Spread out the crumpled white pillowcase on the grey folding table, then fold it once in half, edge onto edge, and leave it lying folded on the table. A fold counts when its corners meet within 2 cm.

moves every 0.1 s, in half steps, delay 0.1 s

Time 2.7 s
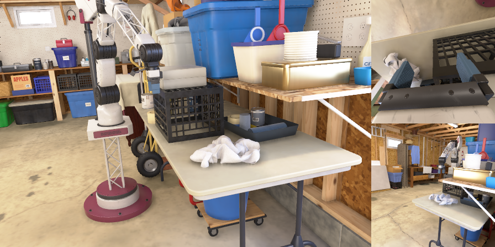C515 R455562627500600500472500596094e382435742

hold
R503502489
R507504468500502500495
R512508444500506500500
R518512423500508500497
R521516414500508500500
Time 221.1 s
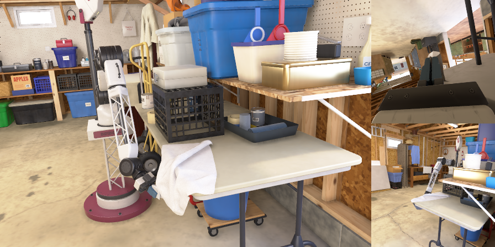C515 R452673562565558451565491576002e390512668

R476416455502482527500
R480416456500482527500
R486414456500484527500
R489418459502484527500
R494420460501484525500
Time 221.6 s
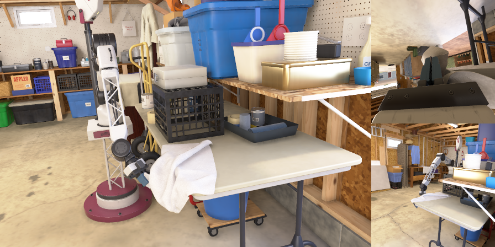C515 R446651551556574462553503585002e387495669

R501426462501484525500
R506432465496482522500
R509442470491478519500
R514450472488474516500
R519452473486474517500
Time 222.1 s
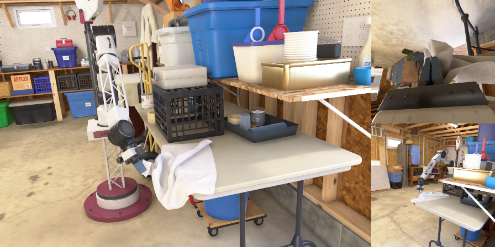C515 R447632542546583469535515592002e388488670

R519456475486474517500
R524456476486474515500
R526456475486472515500
R526458475486472517500
R528456475486474517500
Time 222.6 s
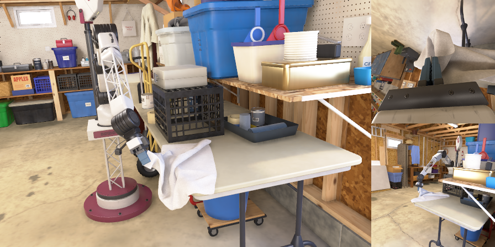C515 R453620535542586469507531595002e391487671

R530454474486474515500
R528458475488474514500
R528460475488474514500
R527462473486474515500
R527466473486472515500
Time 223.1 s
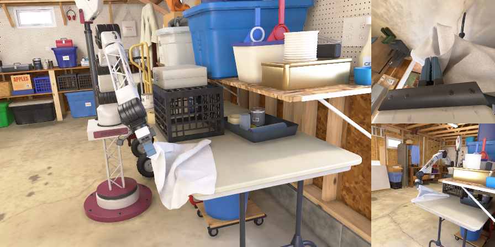C515 R461609528537587468479541589002e395488671

R529470472486472515500
R531474471486474517500
R529480472484476516500
R527486473483476514500
R524490476481476514500
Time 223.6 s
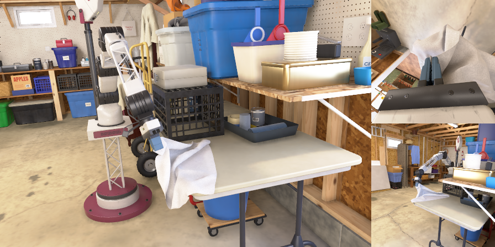C515 R468602520532588465452547574002e399493669

R524494476481476514500
R523496474481476514500
R525496473482476516500
R526500475479476515500
R526502475479476515500
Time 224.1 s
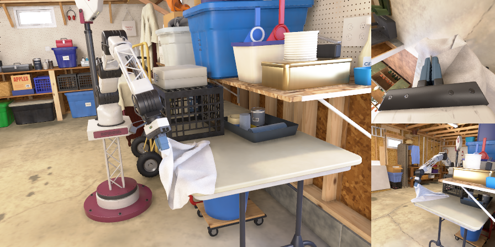C515 R475600513528586457430549552002e403498667

R525504473481476514500
R527502473481476514500
R525506473481476514500
R527504473481476514500
R527502473481478514500
